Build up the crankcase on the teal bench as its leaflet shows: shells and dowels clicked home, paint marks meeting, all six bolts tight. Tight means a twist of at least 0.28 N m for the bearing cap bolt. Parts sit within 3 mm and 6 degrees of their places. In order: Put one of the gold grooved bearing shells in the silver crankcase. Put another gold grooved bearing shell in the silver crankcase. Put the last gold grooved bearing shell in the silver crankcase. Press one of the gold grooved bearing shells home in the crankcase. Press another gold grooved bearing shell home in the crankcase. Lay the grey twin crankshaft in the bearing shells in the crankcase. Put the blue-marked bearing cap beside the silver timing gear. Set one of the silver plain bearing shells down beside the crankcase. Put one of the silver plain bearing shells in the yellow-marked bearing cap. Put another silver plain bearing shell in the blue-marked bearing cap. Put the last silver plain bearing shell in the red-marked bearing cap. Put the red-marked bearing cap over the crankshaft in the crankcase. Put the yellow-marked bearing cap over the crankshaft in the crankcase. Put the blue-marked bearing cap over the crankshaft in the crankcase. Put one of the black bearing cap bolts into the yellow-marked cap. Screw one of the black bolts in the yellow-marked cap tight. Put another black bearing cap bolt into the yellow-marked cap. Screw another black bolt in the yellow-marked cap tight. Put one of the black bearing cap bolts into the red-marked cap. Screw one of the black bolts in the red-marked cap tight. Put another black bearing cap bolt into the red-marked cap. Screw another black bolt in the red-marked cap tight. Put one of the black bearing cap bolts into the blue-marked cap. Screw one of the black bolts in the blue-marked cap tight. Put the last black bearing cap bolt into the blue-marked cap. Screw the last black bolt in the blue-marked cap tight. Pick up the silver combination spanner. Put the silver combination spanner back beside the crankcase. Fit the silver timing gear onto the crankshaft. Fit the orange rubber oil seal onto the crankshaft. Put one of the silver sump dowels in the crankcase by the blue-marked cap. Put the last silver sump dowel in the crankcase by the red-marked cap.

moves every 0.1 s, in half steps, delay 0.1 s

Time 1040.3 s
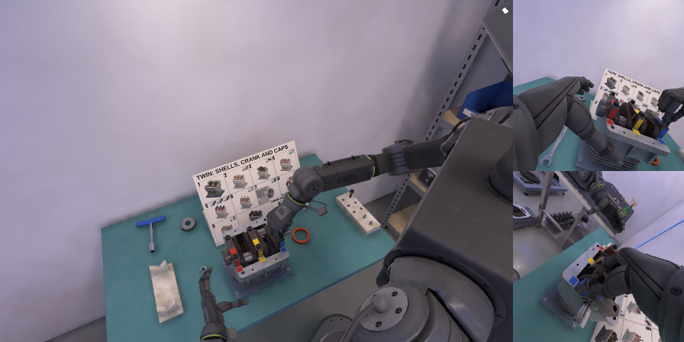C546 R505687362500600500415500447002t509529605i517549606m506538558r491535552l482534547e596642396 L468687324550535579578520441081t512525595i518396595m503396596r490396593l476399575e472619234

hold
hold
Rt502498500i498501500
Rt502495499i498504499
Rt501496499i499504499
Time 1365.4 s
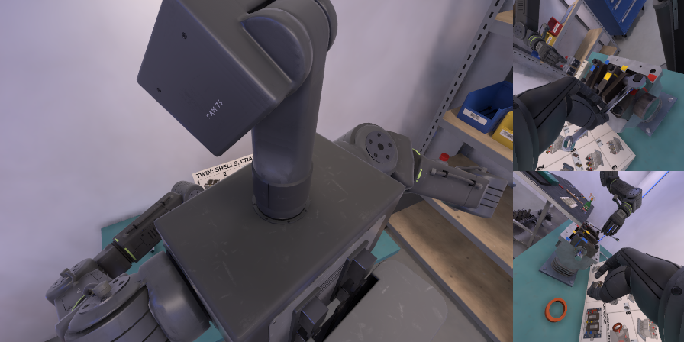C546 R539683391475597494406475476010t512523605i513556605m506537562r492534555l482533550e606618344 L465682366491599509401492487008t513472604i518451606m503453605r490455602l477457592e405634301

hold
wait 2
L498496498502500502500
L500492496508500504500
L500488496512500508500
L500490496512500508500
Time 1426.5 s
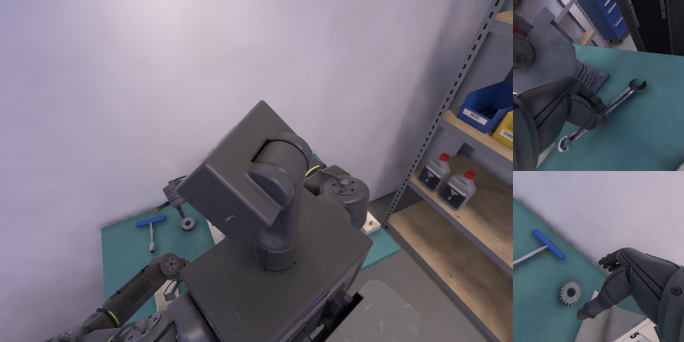C546 R414707406500600500459500591080t512490603i518589604m503590605r490591602l476587586e493634399 L444735342503600500401503485008t513473604i517452606m503453605r489456602l477457592e394664278

hold
hold
L502500500
L502504500
L502508500
L502512500
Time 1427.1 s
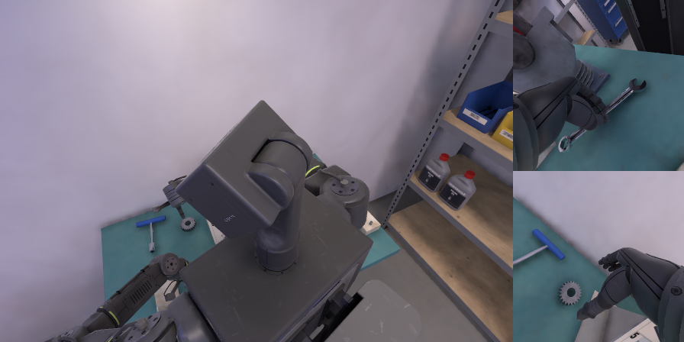C546 R414707406500600500459500591080t512490603i518589604m503590605r490591602l476587586e493634399 L444736342503600500401503485007t513473604i517452606m503453605r489456602l477457592e394664278

L502512498
L500512498
L502512498
L502512500
L502510500
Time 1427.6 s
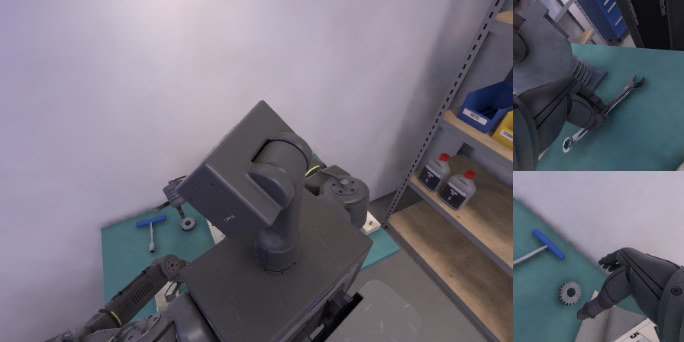C546 R414707406500600500459500591080t512490603i518589604m503590605r490591602l476587586e493634399 L444738342503600500401503484007t513473604i517452606m503453605r489456602l477457592e395665278

hold
hold
hold
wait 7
Lt499491498i500506498m500501500r501502499
Lt500499500i500501500m500501500r500501500
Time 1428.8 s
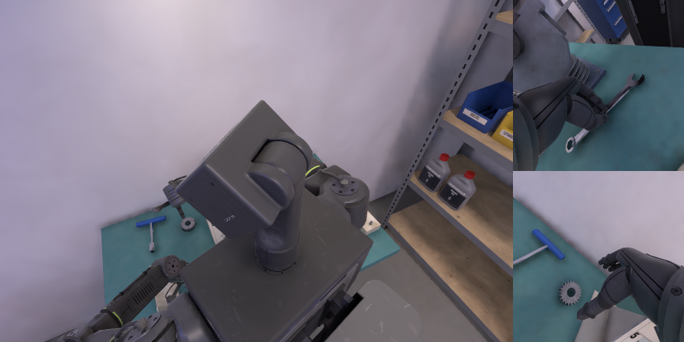C546 R414707406500600500459500591080t512490603i518589604m503590605r490591602l476587586e493634399 L444740342503600500401503485008t513473604i517452606m503453605r489456602l477457592e396666278

Lt500501500i500499500m500499500r500499500l500499500
Lt500501500i500498500m500498500r500498500l500498500
Lt500501500i500498500m500497500r500497500l500497500
Lt500503500i500497500m500497500r500496500l500496500
Lt500507500i500491500m500491500r500490500l500491500
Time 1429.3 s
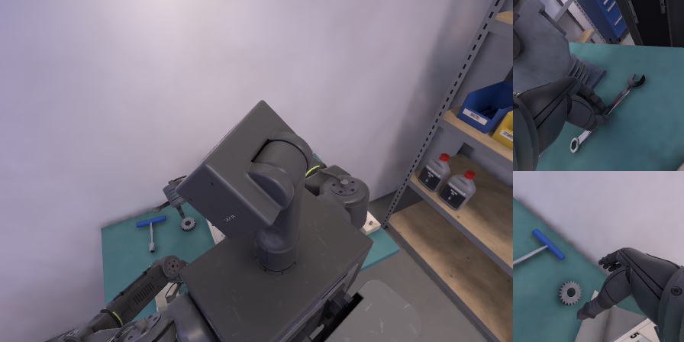C546 R414707406500600500459500591080t512490603i518589604m503590605r490591602l476587586e493634399 L444740342503600500401503485012t513475605i517449606m503451606r490454602l477454592e396666278

Lt500506500m500491500l500489500
Lt500503500r500492500l499489500
Lr500494500l500492500
Li501500500
hold
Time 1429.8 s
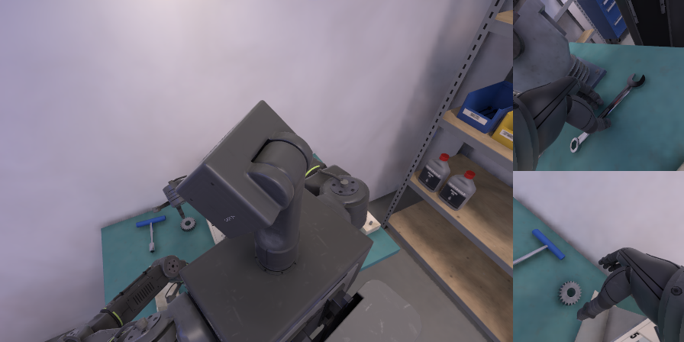C546 R414707406500600500459500591080t512490603i518589604m503590605r490591602l476587586e493634399 L444740342503600500401503485027t513481605i517441606m503441606r490442602l476440592e396666278

hold
Li500500499
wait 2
L502492500
L502474500
L500450496
L496424488e472462485
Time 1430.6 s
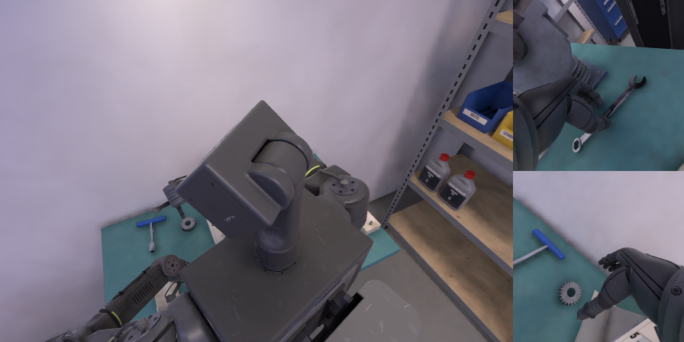C546 R414707406500600500459500591080t512490603i518589604m503590605r490591602l476587586e493634399 L444737342502600501401503484027t513481605i518441605m503441606r490441602l476439592e395665278

L485408474
L475404461
L467412453
L467424451
L471438457
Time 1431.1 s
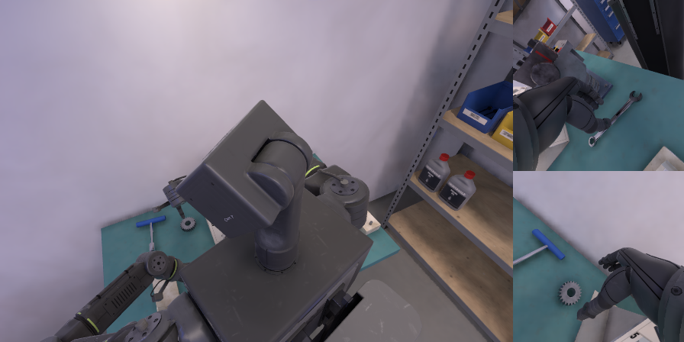C546 R414707406500600500459500591080t512490603i518589604m503590605r490591602l476587586e493634399 L440721337502600501401502484027t513481605i518441605m503441606r490441602l476439592e389656271

L479452467
L485468476
L494482486
hold
hold
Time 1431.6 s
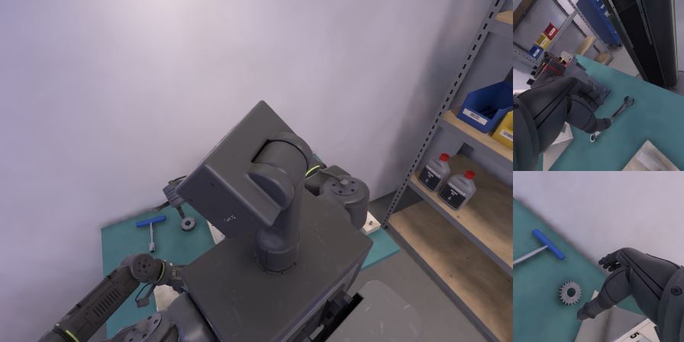C546 R414707406500600500459500591080t512490603i518589604m503590605r490591602l476587586e493634399 L436712330502600501401503485027t513481605i518441605m503441606r490441602l476439592e386649263

hold
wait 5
R502514500t500503501i500497501m500497500r500496500l500499500
R502530500
R502556502
R502572506
